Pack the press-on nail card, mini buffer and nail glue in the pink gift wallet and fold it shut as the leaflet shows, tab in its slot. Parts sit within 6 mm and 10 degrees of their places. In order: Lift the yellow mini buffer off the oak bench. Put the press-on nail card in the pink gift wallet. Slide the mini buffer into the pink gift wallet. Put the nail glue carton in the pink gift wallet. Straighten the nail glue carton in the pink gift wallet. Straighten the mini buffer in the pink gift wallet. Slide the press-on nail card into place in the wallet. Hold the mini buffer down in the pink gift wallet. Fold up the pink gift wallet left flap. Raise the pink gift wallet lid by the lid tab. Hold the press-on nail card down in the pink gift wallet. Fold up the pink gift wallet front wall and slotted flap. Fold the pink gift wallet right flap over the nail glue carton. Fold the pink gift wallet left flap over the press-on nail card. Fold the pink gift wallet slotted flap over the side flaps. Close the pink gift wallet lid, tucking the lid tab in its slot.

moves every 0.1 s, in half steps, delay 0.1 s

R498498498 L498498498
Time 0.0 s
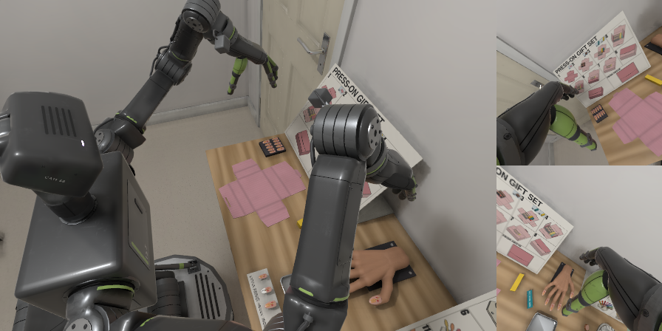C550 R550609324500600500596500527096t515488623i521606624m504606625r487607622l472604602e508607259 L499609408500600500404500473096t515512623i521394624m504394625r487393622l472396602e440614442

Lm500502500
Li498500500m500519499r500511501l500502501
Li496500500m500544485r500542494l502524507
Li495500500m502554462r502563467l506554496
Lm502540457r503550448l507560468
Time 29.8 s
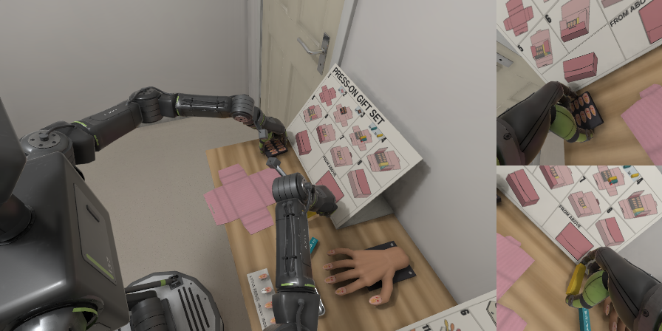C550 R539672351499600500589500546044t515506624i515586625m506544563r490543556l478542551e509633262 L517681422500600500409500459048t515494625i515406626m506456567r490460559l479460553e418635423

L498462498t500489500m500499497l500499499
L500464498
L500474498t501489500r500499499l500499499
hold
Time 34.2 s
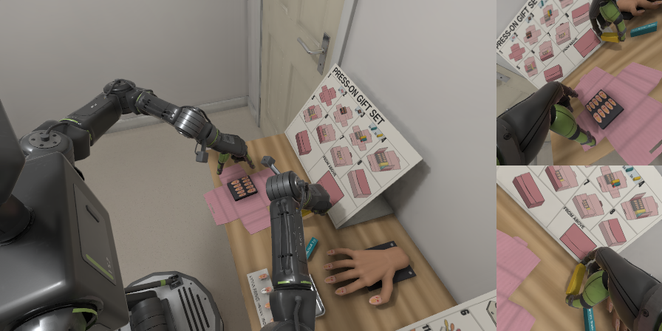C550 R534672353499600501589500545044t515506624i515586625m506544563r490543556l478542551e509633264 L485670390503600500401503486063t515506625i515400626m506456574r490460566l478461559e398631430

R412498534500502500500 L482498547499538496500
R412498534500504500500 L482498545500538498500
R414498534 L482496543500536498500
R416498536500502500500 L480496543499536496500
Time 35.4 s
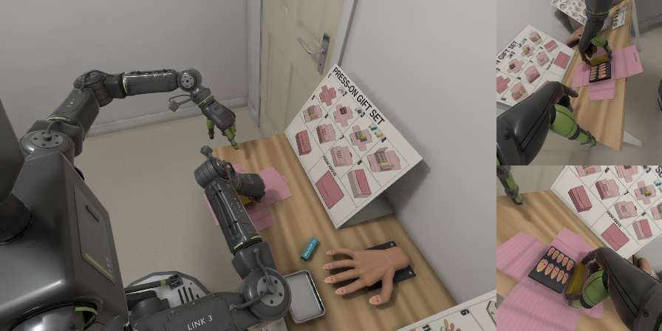C550 R495682368499600500591501542044t515506624i515586625m506544563r490543556l478542551e501641286 L475669418508600494419510558063t515506625i515400626m506456574r490460566l478461559e378626432

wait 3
Rt500506500i500495500
Rt500499500i500499500
Rt500498500i500502501
Rt500496500i500504501
hold
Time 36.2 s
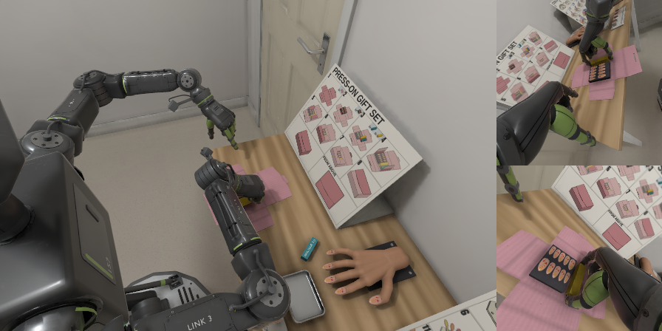C550 R495683368499600500591501542047t515504624i515587625m506544563r490543556l478542551e501641286 L474669417508600495419510558063t515506625i515400626m506456574r490460566l478461559e378626432

Rt500497500i500503500m500499502r500499502l500499501
Rt500498500i500503500m500499506r500497503l500498504
Rt500498500i500503500r500498506l501497504
Rt500498500m500500506r500500504l501499505
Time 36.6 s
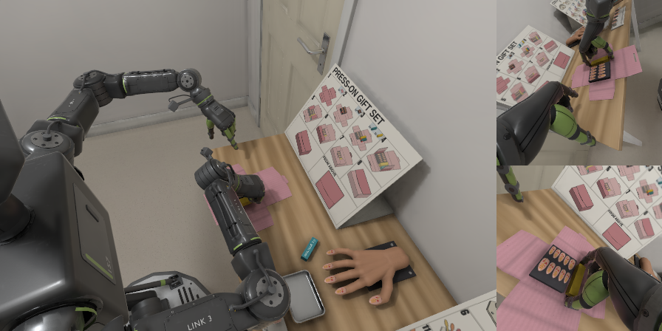C550 R495683368499600500591501542052t515501624i515592625m506543566r490542558l478541552e501641286 L474669417508600495419510558063t515506625i515400626m506456574r490460566l478461559e378626432

Ri500502500m500500505r500500503
Rm500500504r500500502l500500503
Rm500500503r500500502
R500486498r500500502l500500502
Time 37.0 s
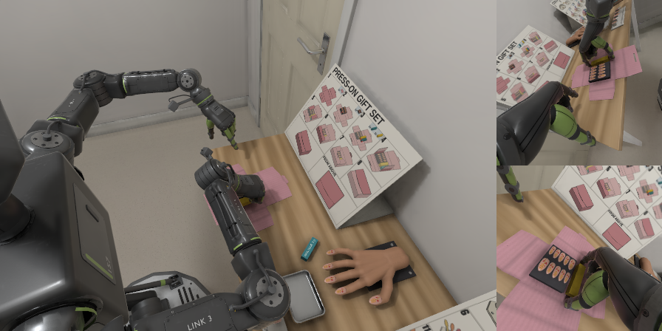C550 R495683368499600500591501542055t515499624i514595625m506543573r490541563l479539557e501641286 L474669417508600495419510558063t515506625i515400626m506456574r490460566l478461559e378626432

R499466496r500500502
R505448493500498498500
R514440488500496498500r500499501e515464492
R530452472495490497500
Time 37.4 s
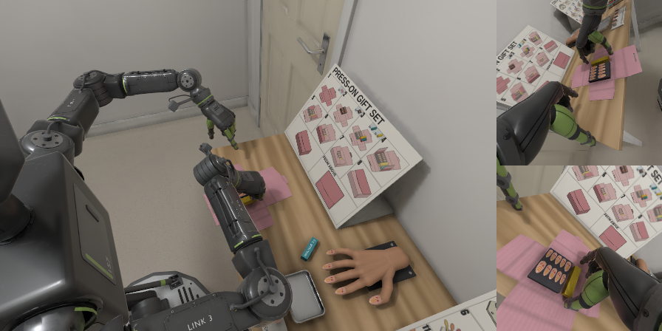C550 R496677368500600500591500542055t515499624i514595625m506543574r490541565l478539559e501639286 L474669417508600495419510558063t515506625i515400626m506456574r490460566l478461559e378626432

R551472449493482495500r500500501
R564488435491476493500
R565492429491474493500
R563496431491474493500e519482415
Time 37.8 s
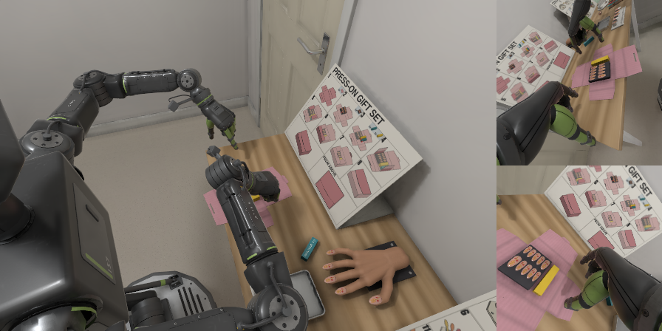C550 R506670359504600495585499553055t515499624i514595625m506543574r490540566l478539559e507633274 L474669417508600495419510558063t515506625i515400626m506456574r490460566l478461559e378626432

R565500433491474493500
R569500432491474491500
R569502430491474491500
R567502430491476493500
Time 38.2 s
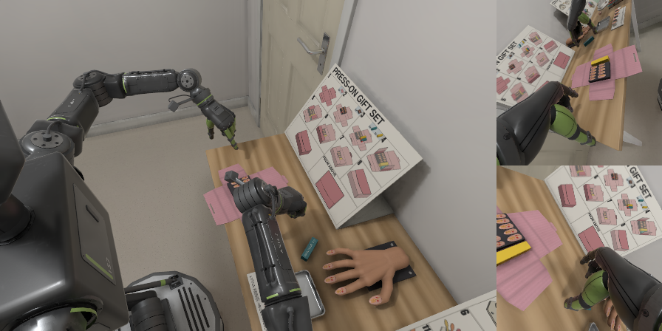C550 R522670344511599490572499569055t515499624i514595625m506543574r490540566l478539559e510630255 L474669417508600495419510558063t515506625i515400626m506456574r490460566l478461559e378626432

R564502435491476493500
R550498451493482495500
R526496470497490496500
R508496487e498494488
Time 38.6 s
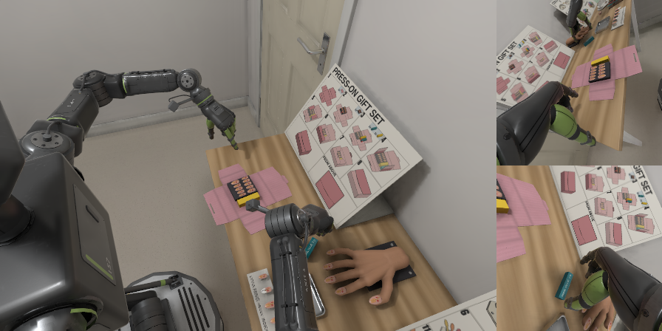C550 R536670330518597486559501581055t515499624i514595625m506543574r490540566l478539559e509628240 L474669417508600495419510558063t515506625i515400626m506456574r490460566l478461559e378626432

Re502490498
Le504492501
hold
hold
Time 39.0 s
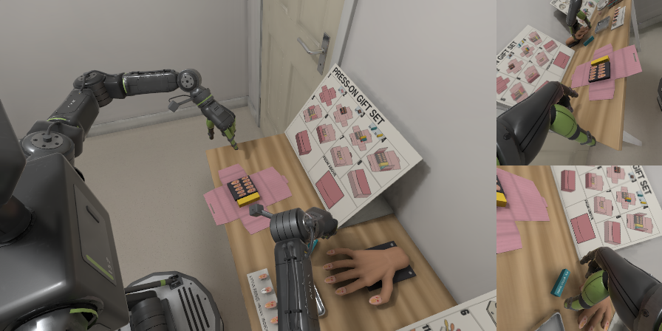C550 R537670329519597486558500581055t515499624i514595625m506543574r490540566l478539559e509627239 L474670417508600495419509558063t515506625i515400626m506456574r490460566l478461559e378626432

hold
hold
R498520498t500499500i500501500
R497542496
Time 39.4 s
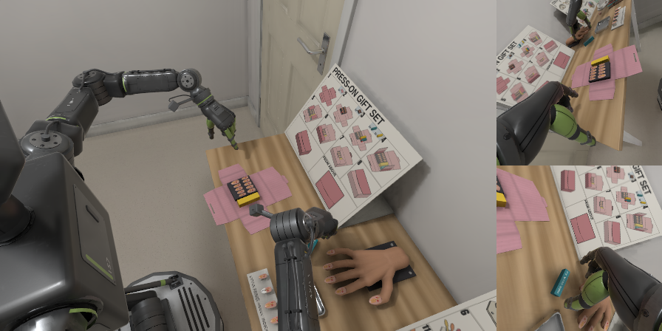C550 R537671329519597486558500581055t515499624i514595625m506543574r490540566l478539559e509627239 L474669417508600495419510558063t515506625i515400626m506456574r490460566l478461559e378625432

R499546494
R499540494
R498534498
R498528500
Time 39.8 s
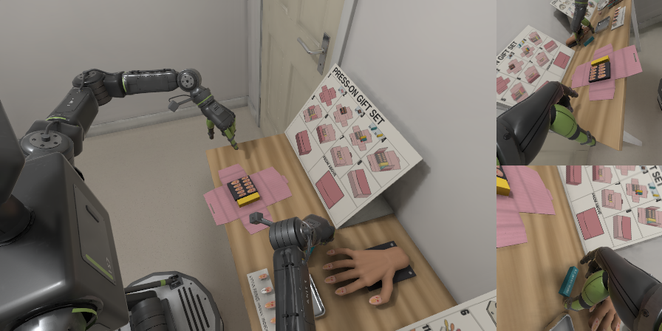C550 R537680329519597486558500581057t515498624i514596625m506543574r490540566l478539559e508631239 L474669417508600495419510558063t515506625i515400626m506456574r490460566l478461559e378625432

R498516500
hold
hold
Rt500505500i500495500
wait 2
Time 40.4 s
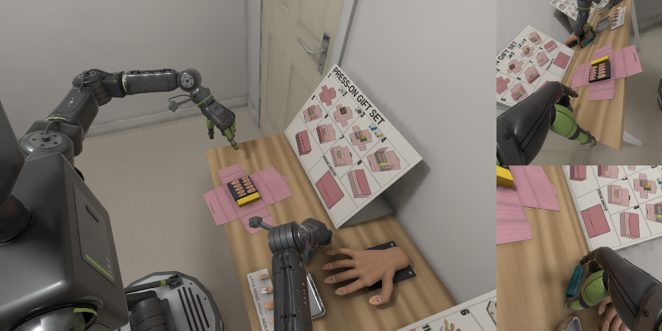C550 R537684329519597486558500581051t515502624i514592625m506543574r490540566l478539559e508633239 L474669417508600495419510558063t515506625i515400626m506456574r490460566l478461559e378625432

R500498498t500504497i500496496
Rt500505495i500495495
Rt500505493i500495493
Rt500503494i500496493
Rt500503497i500498499
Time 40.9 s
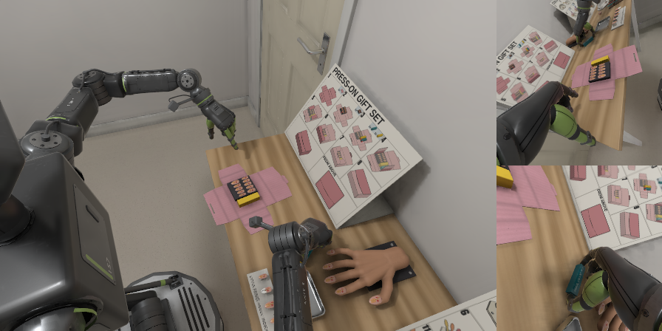C550 R537684329519597486558500581043t515507620i515586620m506543574r490540566l478539559e508633239 L474669417508600495419510558063t515506625i515400626m506456574r490460566l478461559e378625432

R500496498t500505501i501496503m500500499r500500499
R500484498t500509501i501491503m500500497r500500497l501500497
R500470498t501511501i502488501
R498462498m500500497r500500497
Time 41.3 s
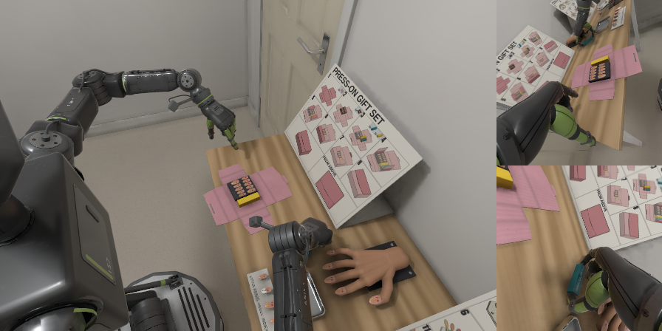C550 R537683329519597486558500581041t515509618i515585620m506543573r490540565l479539558e508633239 L474669417508600495419510558063t515506625i515400626m506456574r490460566l478461559e378625432

R495464497t501511499i501489499m500500497r500500497l501500498
R497464494i500489498m500500497l500500498
R499464494m500500497r500500497l500500498
R501476496t500509498m500500497r500500497l500500498
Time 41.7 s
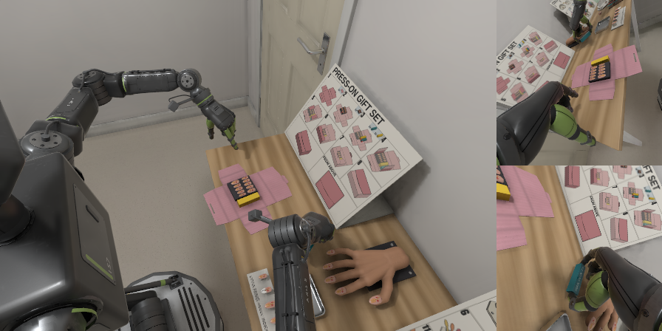C550 R536675329519597486558500581039t516510619i515585620m506543569r491540561l479540555e509630239 L474669417508600495419510558063t515506625i515400626m506456574r490460566l478461559e378625432

hold
Rm500500497r499501497l500501498
hold
R492500503500502500500
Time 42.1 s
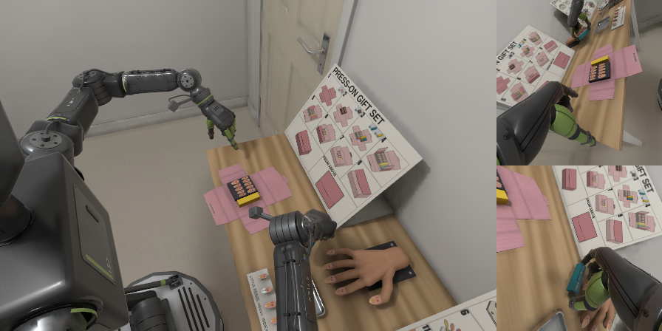C550 R537672329519597486558500581038t516511619i514587620m506543565r490541558l479540552e509628239 L474669417508600495419510558063t515506625i515400626m506456574r490460566l478461559e378625432

R467500527500512500500t499507499m500501498r500501499l500501499
R439502553500524500500
R426498567500528500500e509506596
R422494567500528500500t499508499m500501500r500502499e504500602
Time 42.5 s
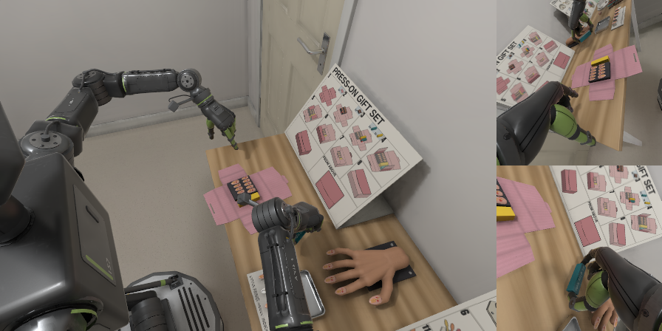C550 R528673337517597484567500574040t516510619i514586620m506544563r490542556l478541551e510630247 L474669417508600495419509558063t515506625i515400626m506456574r490460566l478461559e378625432

R422494565500530498500
R424498565500530500500
R422500565500528500500
R424500563500528500500e471492611
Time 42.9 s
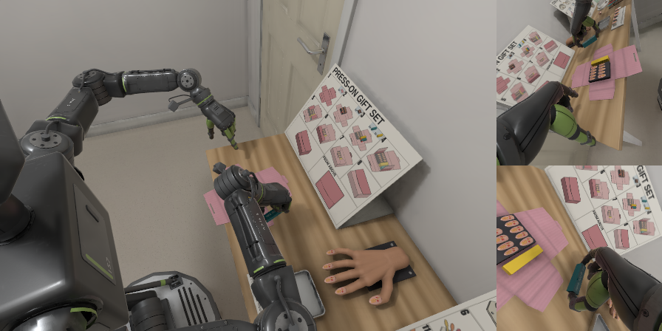C550 R511672351513597481582500557040t515510619i514586620m506545563r490543556l478541551e509631270 L474669417508600495419510558063t515506625i515400626m506456574r490460566l478461559e378625432

R435510553500524500500e471482595
R453520541500520500500e473484570
R475532522e482492543
R493538507500504500500e492502515
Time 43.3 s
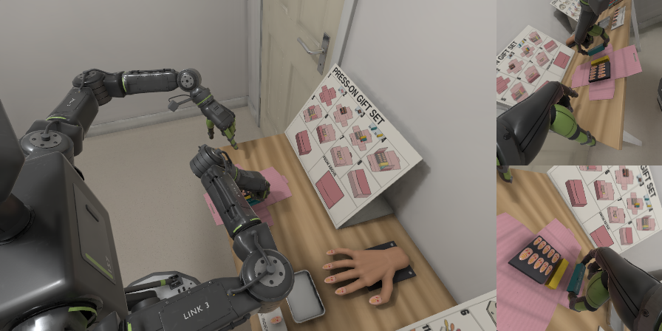C550 R498676362510597478591500542040t515510619i514586620m506545563r490543556l478541551e502629290 L474669418508600495419510558063t515506625i515400626m506456574r490460566l478461559e378625432

R498534498
R497522496
R498510498
hold
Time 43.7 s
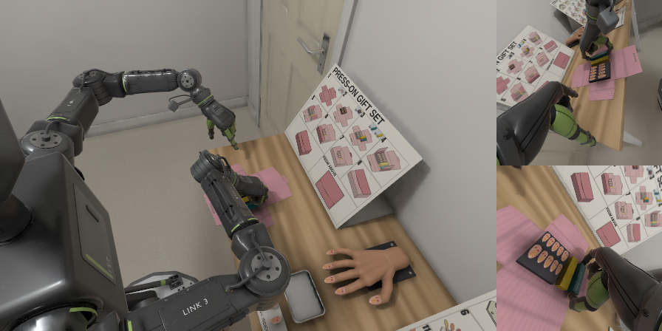C550 R497683362510597478591500541040t515510619i514586620m506545563r490543556l478541551e501631292 L474669417508600495419510558063t515506625i515400626m506456574r490460566l478461559e378625432

hold
hold
Rt500504500i501494500
Rt499500500i500499500
Rt500499503i500502504
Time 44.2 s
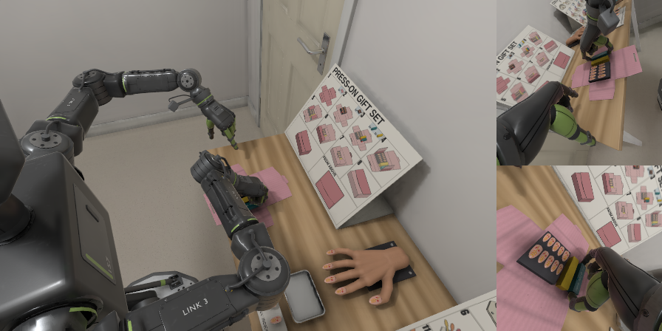C550 R497683363510597478591500541041t515509619i515586620m506545563r490543556l478541551e501631292 L474669417508600495419510558063t515506625i515400626m506456574r490460566l478461559e378625432

Rt499499505i500504506
Rt499495505i500505505m500499503r500499502l500499501
Rt499493503i500504502m500499507r500496503l501497503
Rt502494501m500498507r500499505l501498505
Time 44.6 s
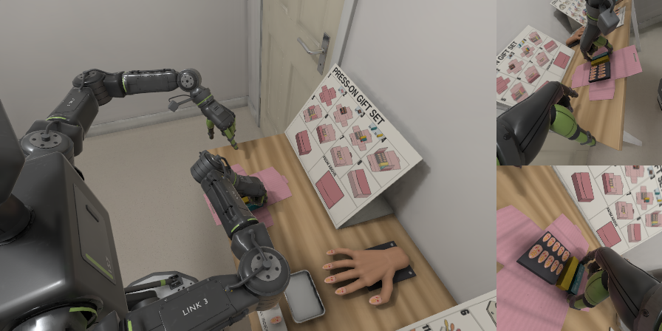C550 R497683363510597478591500541048t514505624i514592626m506544565r490542557l478541552e501631292 L474669417508600495419510558063t515506625i515400626m506456574r490460566l478461559e378625432

Rt502496500m500500506r500499503l500499503
Rt501498500m500500504r500501505l500500502
Rm500500503l500500502
R499486496m500500502
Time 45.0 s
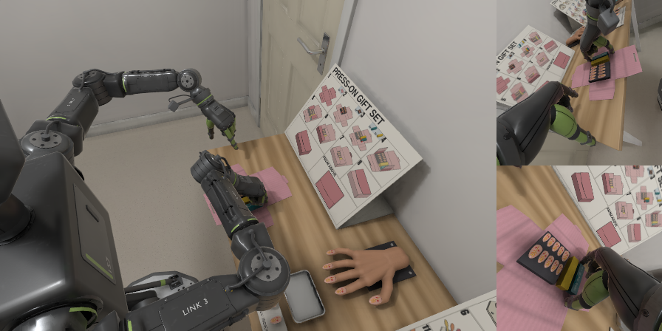C550 R497683363510597478591500541053t515500624i514593626m506544573r490541562l478539556e501631292 L474669417508600495419510558063t515506625i515400626m506456574r490460566l478461559e378625432

R499464496r500500502l501500502
R498448498
R496444501r500499501l500500502e503464506
R498456500r500499501e503458506
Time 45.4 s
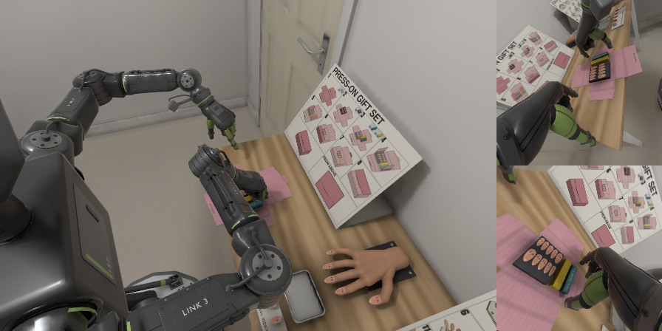C550 R497675362510597478591500541053t515500625i514593626m506544574r490541565l479539558e501628292 L474669417508600495419510558063t515506625i515400626m506456574r490460566l478461559e378625432

R500476498e501468506
R499492496e502484500
hold
hold
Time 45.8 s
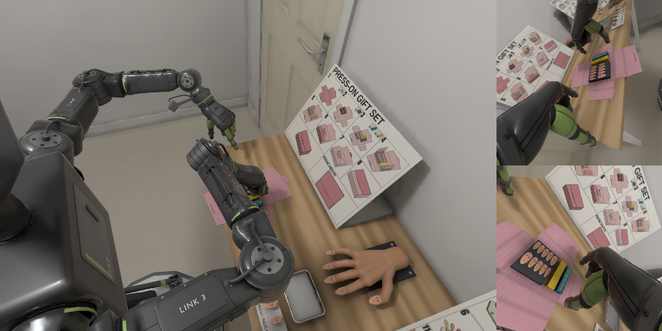C550 R497671363510597478591500541053t515500625i514593626m506544574r490540566l478539559e502621292 L474669417508600495419510558063t515506625i515400626m506456574r490460566l478461559e378625432

hold
hold
R497516496515500506500t500493500i501507500
R495534495528500512500
R495540493528500512500
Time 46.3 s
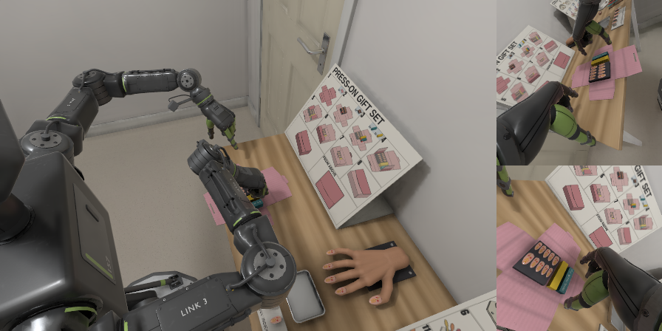C550 R497673363506599485591500541060t515496625i515598626m506544574r490540566l478539559e503623290 L474669418508600495419510558063t515506625i515400626m506456574r490460566l478461559e378625432

R493536493526500511500t500499500
R495532495517500508500
R497528496
R495518497
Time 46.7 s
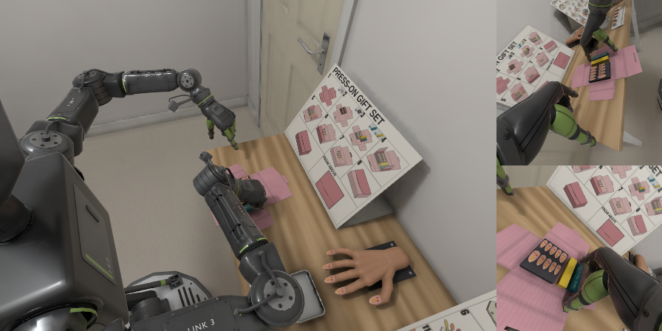C550 R496681362499600500591501542063t515493625i515599626m506544574r490540566l478539559e505631281 L474669417508600495419510558063t515506625i515400626m506456574r490460566l478461559e378625432

R491508495
R489500493
R489498491
Rt500501500
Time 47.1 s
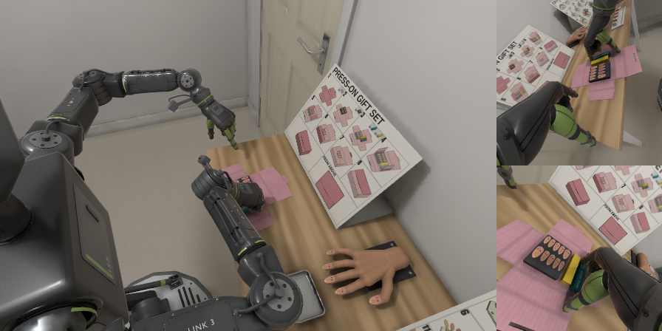C550 R494683362499600500591500542063t515493625i515599626m506544574r490540566l478539559e505633281 L474669417508600495419510558063t515506625i515400626m506456574r490460566l478461559e378625432

R500498498t500510502i500492502m500500498r500500499l501500499
R507498505t500518503i500484503m500500497r500500497l501500497e501492504
R512496513t500519502i500482502m500500497
R505498524t501513501m500500497r500500497l501500497
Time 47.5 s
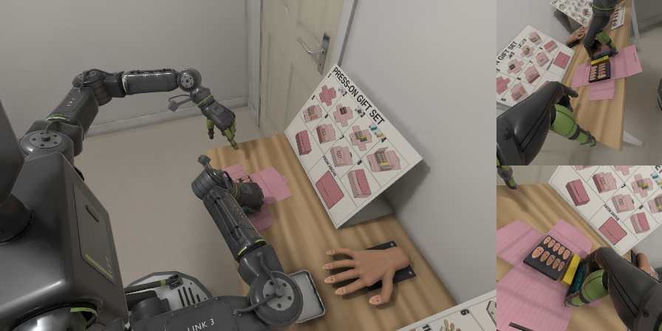C550 R495683363499600500591500541043t515507627i515587628m506544571r490540563l479539557e505632282 L474669417508600495419510558063t515506625i515400626m506456574r490460566l478461559e378625432

R492500529t501506500i501494500m500500497r500500497l501501497
R485502520t501503499i501498500m500500497r500500497
R483502506t500498499i501501500m500500497r500500497l500500498
R486502498t499495499i500504499m500500497r500500497l500500498
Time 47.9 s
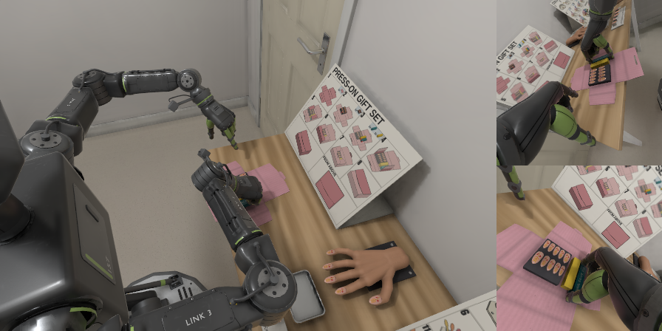C550 R493683367500600500591500541042t515509627i515587628m506544568r491540560l479540554e503632286 L474669418508600495419510558063t515506625i515400626m506456574r490460566l478461559e378625432

R487502496t499494499i500504499m500500497r499501498l500501498
R489502495t500492499i500506499l500501500
R495500497t500489499i500508499m500500502r500501502l500500502
R509498505m500500505r500500504l500499504
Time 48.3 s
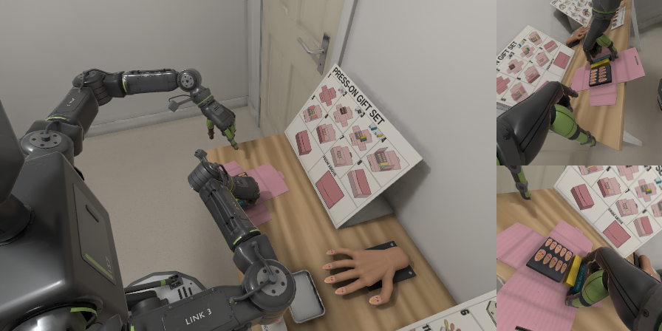C550 R491683367499600500591500541052t515502625i515594627m506544565r490541558l479540553e503633287 L474669417508600495419510558063t515506625i515400626m506456574r490460566l478461559e378625432

R520498515m500500506r500500504l500499504
R506498529t500501500i500499500r500500503
R489498540t500507501i500493501e481494541
R478498547t501514502i501486502m500500498r500500499l501501499e476494548
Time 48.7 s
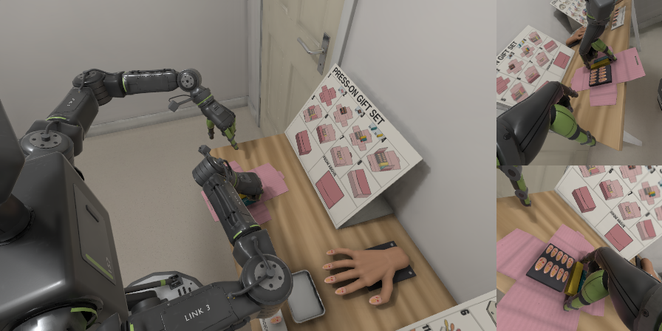C550 R493683372499600500591501542060t515496625i515598626m506544571r490541563l478539557e502633289 L474669417508600495419510558063t515506625i515400626m506456574r490460566l478461559e378625432

R476498546t501514502i501486502m500500497r500500497l501501498e474498546
R477498525t501508500i501493501m500500497l501501498
R482500502t500491499i500507499m500500497r500500497l500500498
R487500492t500486498i500513498r500501498
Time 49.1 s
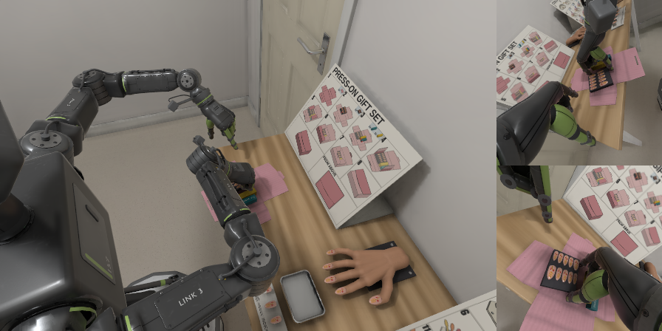C550 R488683380499600500591500541044t515507627i515588628m506544567r490541560l479540555e497632298 L474669418508600495419510558063t515506625i515400626m506456574r490460566l478461559e378625432

R488498489m500500502r500500501l500500501
R493498493t500496499i500503499m500500504r500500503l500499503
R497496496t500504501i500495501
R504482499t500510502i500490502m500500499r499500500l500500499
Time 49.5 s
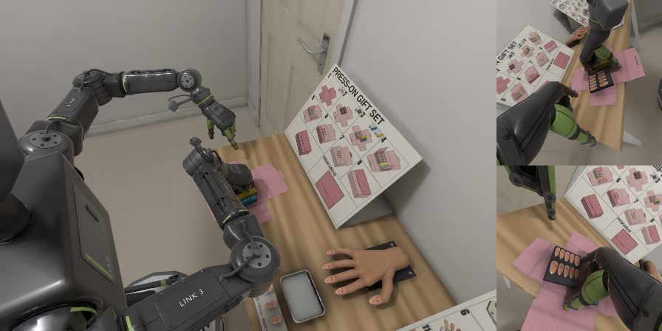C550 R487683379499600500591501542059t515496625i515597626m506544570r490541562l479540556e497633298 L474669417508600495419510558063t515506625i515400626m506456574r490460566l478461559e378625432

R512466496t500497499i500504499m500500504r500500502l500500502
R516458482r500500502l500500502
R519456463l500500502
R527460444r500500502l500500502
